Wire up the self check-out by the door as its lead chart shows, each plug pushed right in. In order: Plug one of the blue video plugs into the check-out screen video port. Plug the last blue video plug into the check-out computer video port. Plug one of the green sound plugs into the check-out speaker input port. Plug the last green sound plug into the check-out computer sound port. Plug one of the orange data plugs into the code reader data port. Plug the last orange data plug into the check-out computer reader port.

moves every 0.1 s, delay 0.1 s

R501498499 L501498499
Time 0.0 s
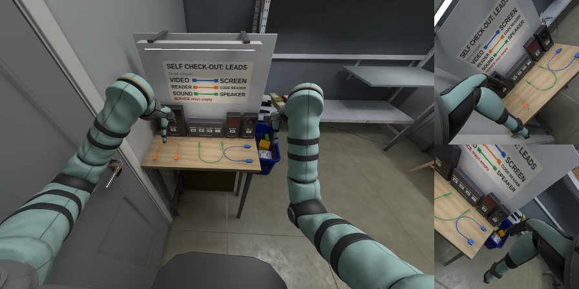C545 R549593360500600500507500600081t513490603i518589604m503589605e558605291 L457586354500600501492501400080t513510603i518411604m503410605e406589302

L502501498500501501500
R500499498 L507510494499506503500
R500499498 L517526487497514505500e507516493
L528541477495523508500e510524488
L536552467495531510500e514532483
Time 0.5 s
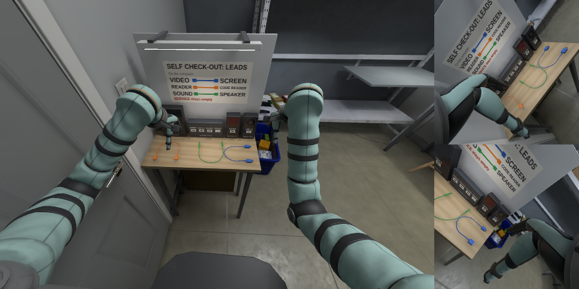C545 R549593360500600500508500600081t513490603i518589604m503589605e558605291 L463598349492600498472495404080t513510603i518411604m503410605e409596299

L544559457496539510500e517538476
L550559447498544508500e520540470
L553552439501547504500e522539464
L554542434503547500500e522536461
L552530435506544497500e522531461
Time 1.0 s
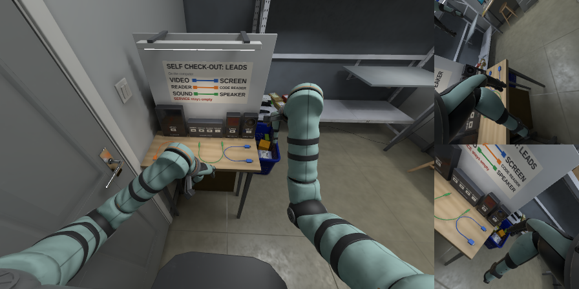C545 R548593360500600500508500600081t513490603i518589604m503589605e558605291 L490628320481598511411488456080t513510603i518411604m503410605e420617282

L548518440508539494500e521525462
L540507449509532493500e517519467
L530501462508523493500e513513475
L519498476505514494500e508508484
L509498489502506497500e504503492
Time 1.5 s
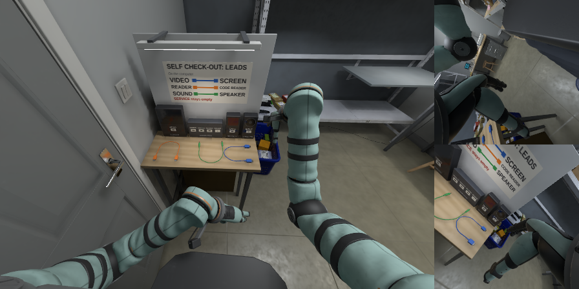C545 R549592361500600500508500600081t513490603i518589604m503589605e558605291 L510632297502595530400500507080t513510603i518411604m503410605e428626266

hold
hold
L499499499500500500500
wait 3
L499498498
L499497498
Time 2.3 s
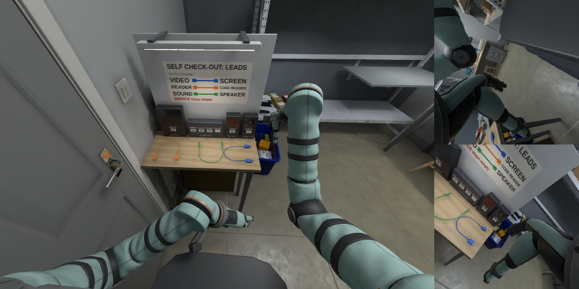C545 R549593361500600500508500600081t513490603i518589604m503589605e558605291 L511633296503595531400501508080t513510603i518411604m503410605e428627265

L500498499
hold
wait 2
Ri499500500m500493500
Ri497500500m500475495
Ri496500500m501455478
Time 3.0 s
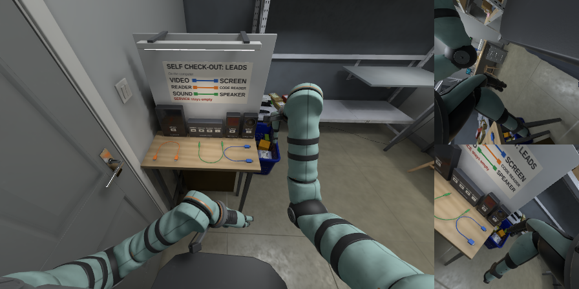C545 R549593361500600500508500600081t513490603i517589604m503580605e558605291 L511632296503595531400501508080t513510603i518411604m503410605e428626266

Ri496500500m502456461
Rm501474464
Rm500492482
Rm501498492
hold
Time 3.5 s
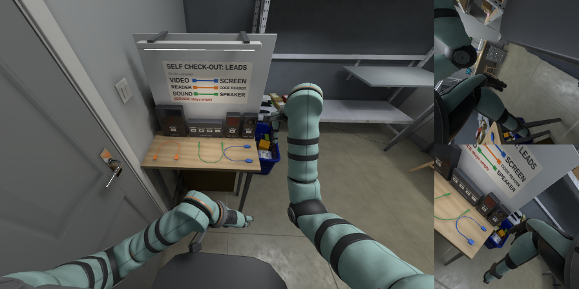C545 R549593361500600500508500600060t513490603i513588604m505537566e558605291 L511632296503595531400501508080t513510603i518411604m503410605e428626266

R500500498
R500507494m500500499e511506494
R500517489e522512487
R499527484e533516480
R499535480e534519474
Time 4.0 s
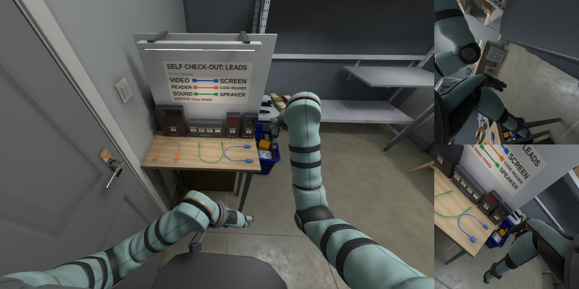C545 R548600357501600500508500600060t513489603i513588604m505536563e567610285 L511632296504595531400501508080t513510603i518411604m503410605e429626265

R499538479e523520470
R498534481e514518471
R498524486
R499516491
R499507495
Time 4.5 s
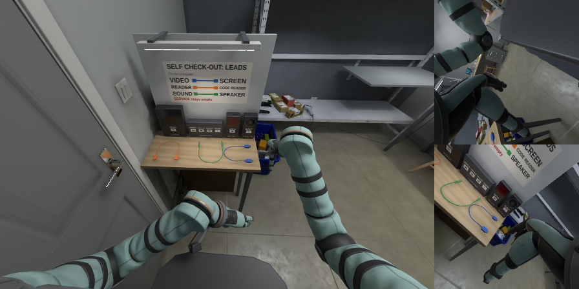C545 R548617348500600500508500600060t513489603i513588604m505536563e575618273 L511632296503595531400501508080t513510603i518411604m503410605e428626266

hold
hold
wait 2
R499498498
R499497498
hold
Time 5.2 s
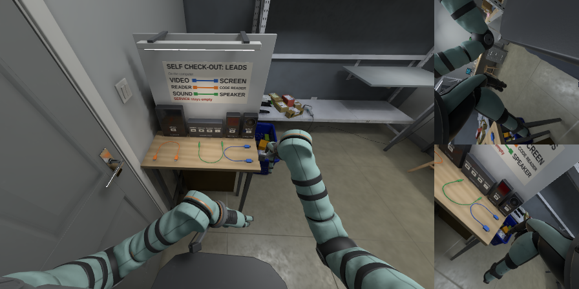C545 R548617348500600500508500600060t513489603i513588604m505536563e575618272 L511632296503595531400501508080t513510603i518411604m503410605e428626266

hold
hold
B502500504
B507501513
B513501525
B519502537
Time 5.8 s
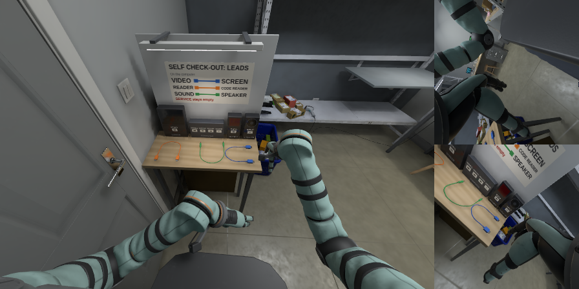C545 R547617348500600500508500600060t513489603i513588604m505536563e574618276 L511632297503595531400501508080t513510603i518411604m503410605e428627267

R499500503500500500500 B525503548
R499500503 B530504558
B534505565
B537505571
B538505574
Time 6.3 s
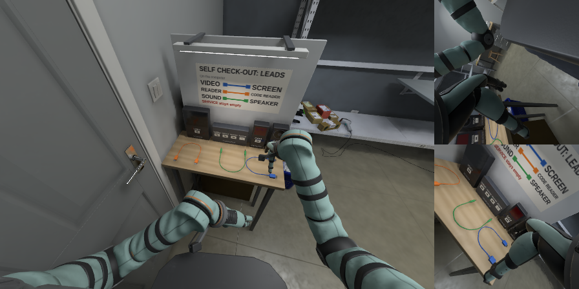C545 R547617348500600500508500600060t513489603i513588604m505536563e573618277 L510632296503595531400501508080t513510603i518411604m503410605e427626266

B538506574
B538506572
B536505569
B532504563
B528504555
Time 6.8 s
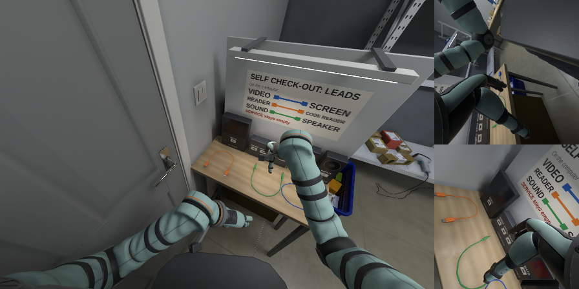C545 R547617347500600500508500600060t513489603i513588604m505536563e573618275 L511632295503595530400501508080t513510603i518411604m503410605e427626265

B524503545
B518502534
B512501522
B505501510
hold
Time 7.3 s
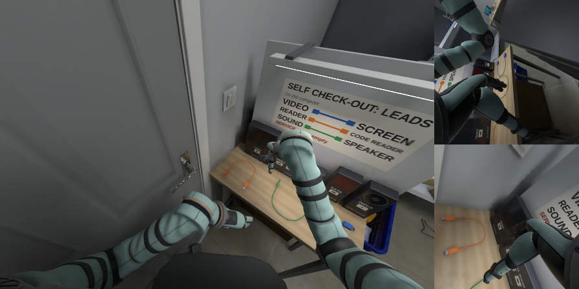C545 R548617347500600500508500600060t513489603i513588604m505536563e575618271 L511632295504595530400501508080t513510603i518411604m503410605e428626264

hold
hold
hold
hold
R502501500500501500500
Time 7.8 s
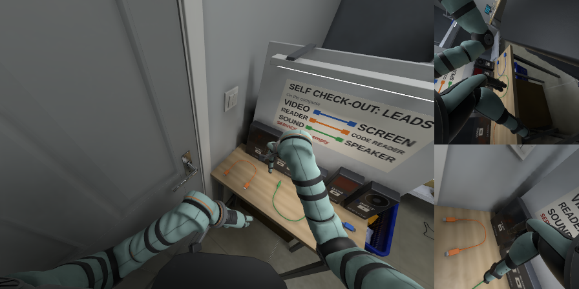C545 R548617348500600500508500600060t513489603i513588604m505536563e575618273 L511632296503595531400501508080t513510603i518411604m503410605e428626266

R514509496499504500500
R536524491498510499500e509510476
R563541482497517498500e512516459
R586554468496521494500e518517444
R602559452495523489500e520513434
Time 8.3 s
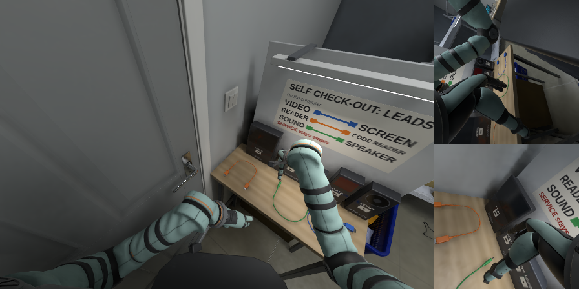C545 R569632342502600496527504596060t513489603i513588604m505536563e581624255 L511632296504595531400501508080t513510603i518411604m503410605e429627266

R608554437494522484500e518506429
R602542428493519481500e515500432
R585527430493514481500e511496442
R560514444493509484500e507494458
R532504467496505490500e503495477
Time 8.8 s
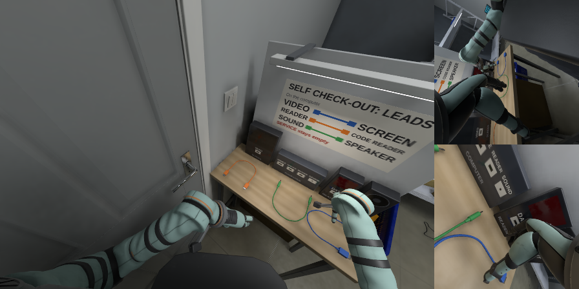C545 R622655308526594480558501581060t513489603i513588604m505536563e588624222 L510632296503595531400501508080t513510603i518411604m503410605e428626266

R510500488
R501499498
R499498501499500499500
hold
R499499500t500504501i500496501
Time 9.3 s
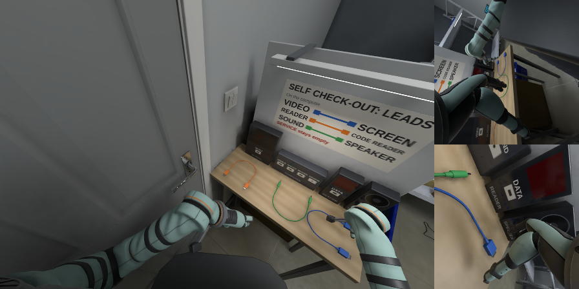C545 R628656302531592476560500580060t513489603i513588604m505536563e588624220 L511632296503595531400501508080t513510603i518411604m503410605e428626266

R499501499500501500500t500508501i500491498
R500503499500502500500t500511497i500488492
R500506499500502500500t500512491i500490489
R499507500500502500500t500512487i500491488
R500506500500502499500t500510489i500490493
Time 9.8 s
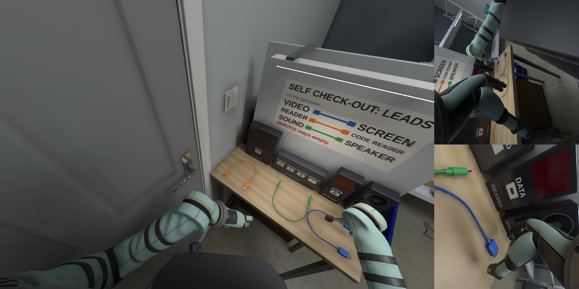C545 R628659302530592475562500578038t513504599i513572597m505536563e587624221 L511632296503595531400501508080t513510603i518411604m503410605e428626266

R500505500500502499500t501511493i501491496
R500504500500502500500t499502500i500499499m500500499
R500503500t500501499i500499500
R499505499t500502500i500498500
R499507499t500507498i501492498m500500499
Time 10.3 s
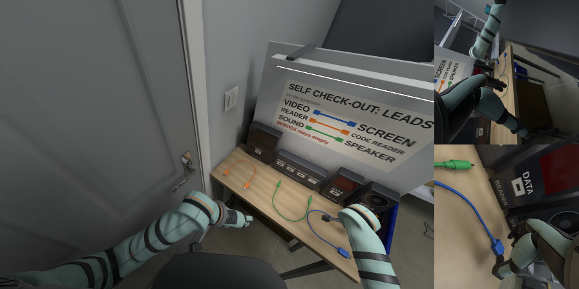C545 R628663302530592474565500576025t513512591i513564592m505536562e587625222 L511632296503595531400501508080t513510603i518411604m503410605e428626266

R500507499t500502499i500497500m500500501
R500505499t501503500i501495501m500500501
R499502499i500496501
Rt501503500i501495500
Rt500504500i500495500
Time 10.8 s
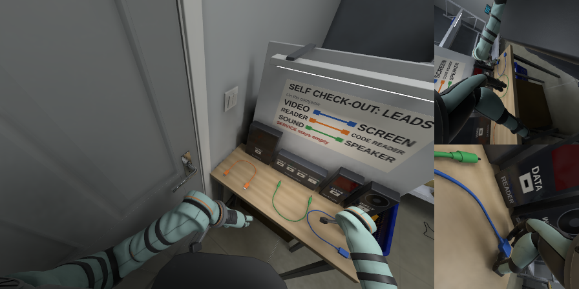C545 R628666302530592474565500576016t514518591i514556592m505536563e587625221 L511632296503595531400501508080t513510603i518411604m503410605e428626266

Rt500504500i501495500
Rt500504500i500495500
Rt501504500i501495500
Rt500505498i501494497m500500499
R499499500t501512494i503488492m500500497
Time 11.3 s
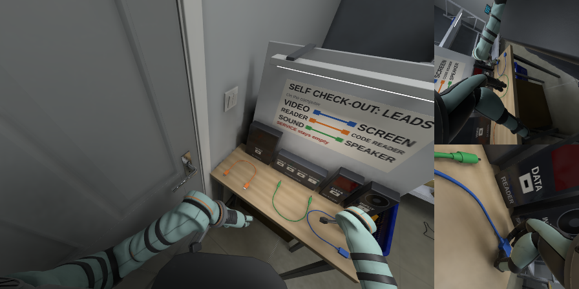C545 R628666302530592474565500576009t514522591i515552592m505536562e587625221 L511632296503595531400501508080t513510603i518411604m503410605e428626266

Rt502518491i504483488
Rm500500497
Rt502519490i502481488m500500497
hold
R499496499t502519490m500500497
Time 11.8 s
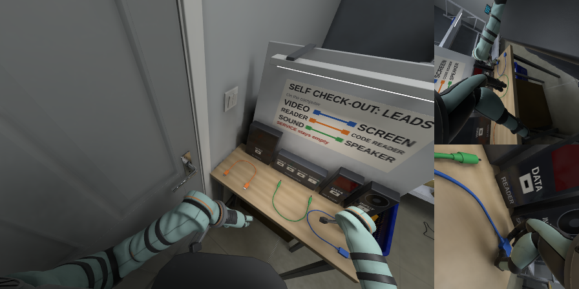C545 R628666302530592474565500576008t515523591i515552592m505536558e587625221 L511632296503595531400501508080t513510603i518411604m503410605e428626266

R496488497t502518491i504482489
R490480498500498500500i503481488m500500497
R483475503500492500500t501513493i503485491
R477474509500486500500t500511494i503487493m500500498e505498498
R471477516500483500500t500513493i503486492m500501498e507498503
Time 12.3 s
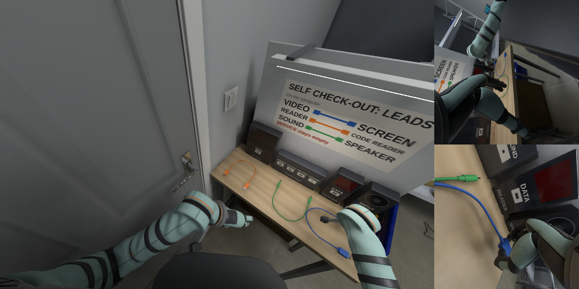C545 R621656304533592478555500584008t515523591i516552592m505537554e586624220 L511632296503595531400501508080t513510603i518411604m503410605e428626266

R468482523500482500500t500515492i502484490e506499510
R467489528500482500500t501516491i501482488e505500516
R466495531500482500500t502518490i503481487e505500520
R466498532500483500500i502480487e504500521
R466498531500483500500
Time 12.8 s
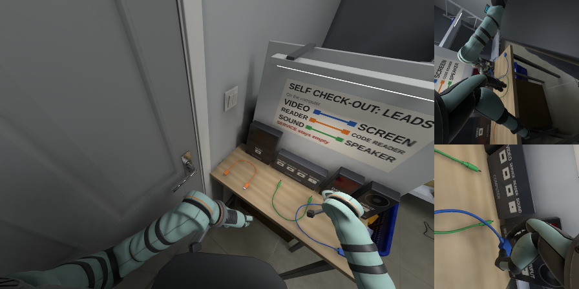C545 R603651320539592490524500597009t514523591i515552593m505538553e589624228 L511632296503595531400501508080t513510603i518411604m503410605e428626266

R466497531500482501500
R467497531500482501500
R467498532501482501500
R467498532501482501500
R467498532500482501500
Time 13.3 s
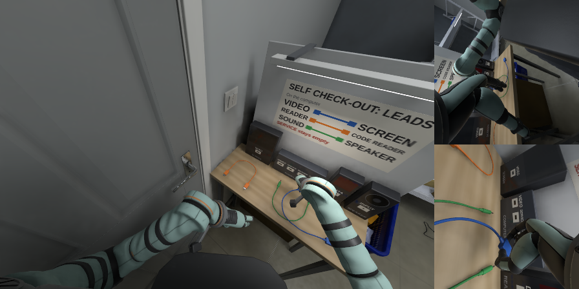C545 R584651338540592504490500600009t514524591i516552593m505538553e590623243 L511632296503595531400501508080t513510603i518411604m503410605e428626266

R467498532500482500500
R467498531501483500500
R467499530501483501500
R467500530500482501500
R466500530500482501500
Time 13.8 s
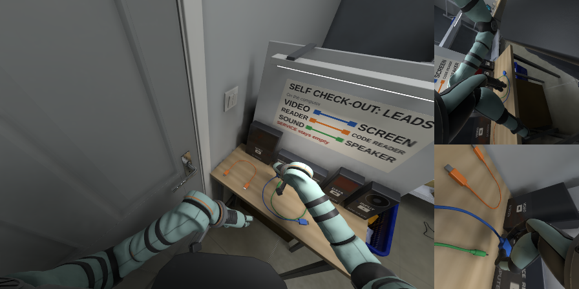C545 R566651356537592516458501591009t515524591i516552593m505538553e589619260 L511632296503595531400501508080t513510603i518411604m503410605e428626266

R467500530501482501500
R467499531501482501500
R467498532500483501500
R469498531500484501500
R476498528501486501500
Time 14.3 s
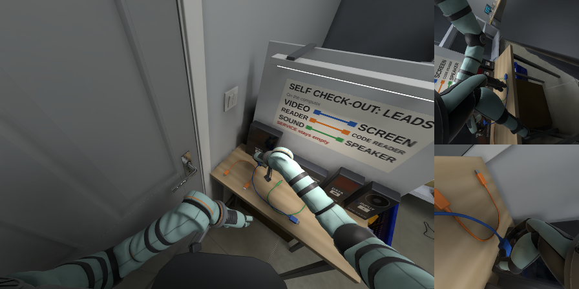C545 R548652373529592527431501572009t515524591i516552593m505538553e583611279 L511632296503595531400501508080t513510603i518411604m503410605e428626266

R486499524501489501500
R498500519500494500500
R506500513
R505499506
Rt502516491i503482488
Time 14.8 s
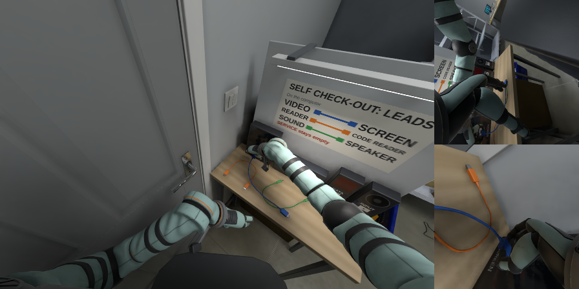C545 R546653382526592530424501565009t515524591i516552593m505538553e579604287 L511632296503595531400501508080t513510603i518411604m503410605e428626265

Rt501511494i502486491m500501499
Rt501508496i501489494
hold
hold
R499499499m500500501
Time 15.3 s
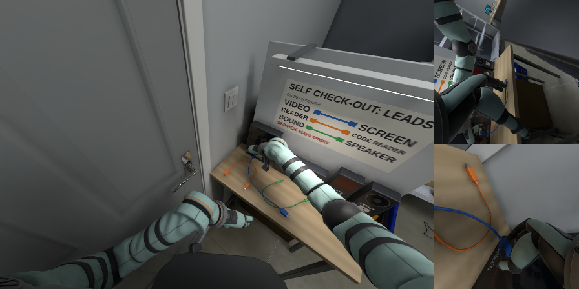C545 R546653383526592530424501565009t515523591i515552593m505538552e579604287 L511632296503595531400501508080t513510603i518411604m503410605e428626265

hold
hold
hold
R502498502498498502500
R504498504497496503500
R504497504498497502500
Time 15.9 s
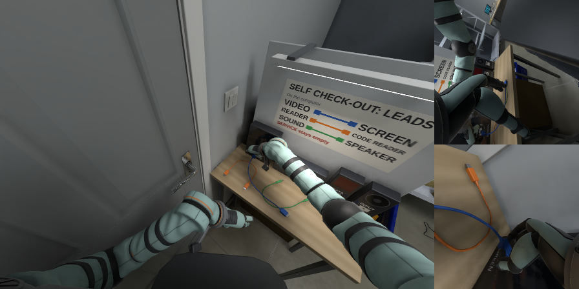C545 R546653383524593529422500563009t515523591i515552593m505538553e579603289 L511632296503595531400501508080t513510603i518411604m503410605e428626266

R503497503499499501500
R503497503
R502497503
R503498503t499509495i502488493
R504499503t499512494i503487492
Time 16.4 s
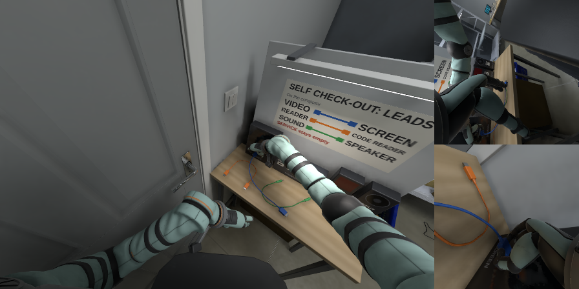C545 R548652386522594528421500562009t517523591i515552592m505538553e579601291 L511632296503595531400501508080t513510603i518411604m503410605e429626266

Rt498513493i503485491
Rt498515492i503484490
Rt498517491i502482488
Rt499519490i502481487
R501498502
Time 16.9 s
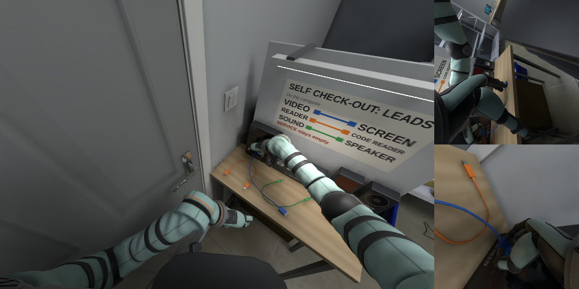C545 R548652386522594528421500562009t517523591i516552592m505538553e579600292 L511632296503595531400501508080t513510603i518411604m503410605e428626266

R503498503
R504498505
R506499506
R507499507501500499500
R506500507502500498500
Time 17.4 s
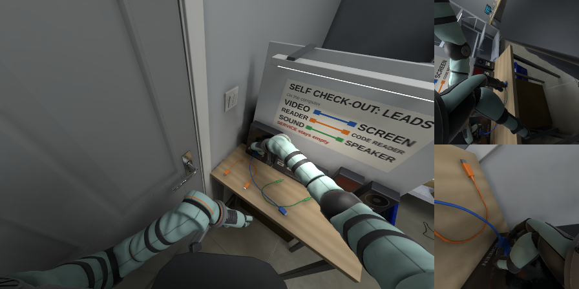C545 R550652388522593528421500562009t519523591i516551592m505538553e578599294 L511632296504595531400501508080t513510603i518411604m503410605e429627267

R506499507503500498500
R506500506502500498500
R505500505
hold
hold
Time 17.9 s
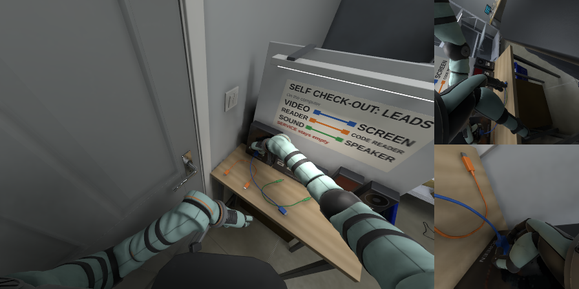C545 R551652389525592531421501561009t520523591i516551591m505538553e579599294 L511632296504595531400501508080t513510603i518411604m503410605e429627267

R503500502t498515493i502486492
R501500500t499505498i501495498
R501500499t500499500i499500500
Rt500498500i500501500
Rt499497500i499502500
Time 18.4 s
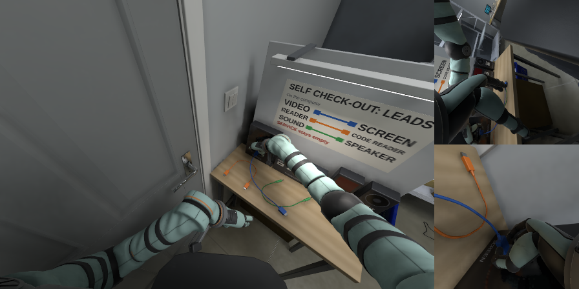C545 R550652388525592531421500562010t521522591i516552592m505538553e578600292 L511632296503595531400501508080t513510603i518411604m503410605e428626266

R499497499t499497500i500502500
R497490496t499496500i499504500
R495481493
R494475486499500501500t498500500i499504500m500499503
R492474479497500503500t496502500m500498506
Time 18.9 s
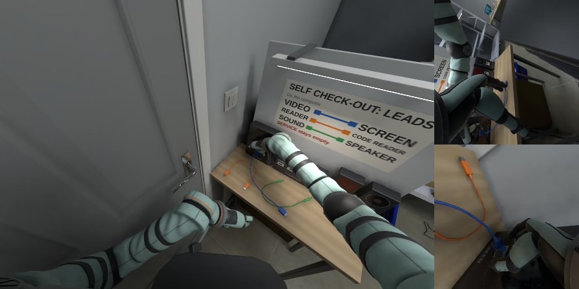C545 R548647385525592531421501562018t520517591i515556592m505538553e582601289 L511632296503595531400501508080t513510603i518411604m503410605e428626265

R490476466496500504500m500498506
R488481454494500505500t497502499m500499506
R487487448493500505500t498501499m500500504
R487492447494500505500
R487494445494500505500
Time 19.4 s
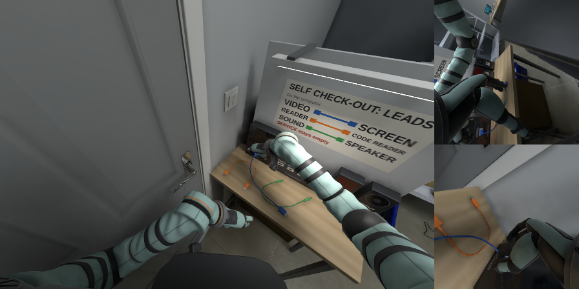C545 R542637363517596523421499562015t515520591i514558592m505536561e592607277 L511632296503595531400501508080t513510603i518411604m503410605e428626266

R487494444493500505500m500500501
R488493448493500504500
R490494455494500504500
R493496466495499503500
R495497476
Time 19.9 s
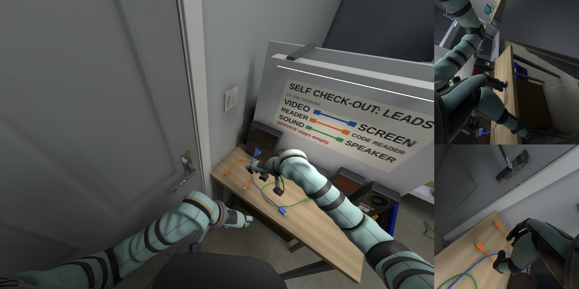C545 R536634336510599514422499562015t515520590i514558592m505536562e600610265 L511632296503595531400501508080t513510603i518411604m503410605e428626266

R497498488498500501500
R498499496
hold
hold
hold
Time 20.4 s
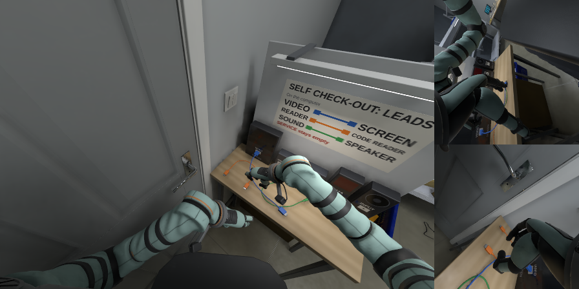C545 R535634332508599511421500562015t515520590i514558592m505536562e600610263 L511632296503595531400501508080t513510603i518411604m503410605e428626266

B501495494
B501486482
B502477468
B502468457
B502460447
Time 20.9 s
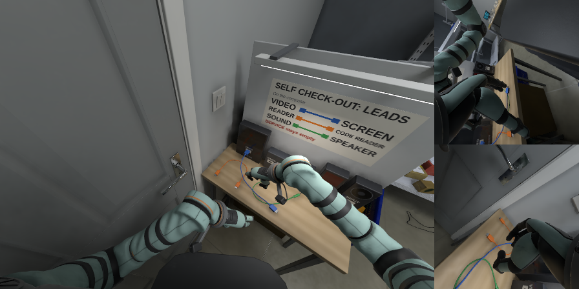C545 R536634332509599511421500562015t515520590i514558592m505536562e603610263 L512632296504595531400501508080t513510603i518411604m503410605e431626266

B502454438
B502449432
B502446428
B502445427
B502446428
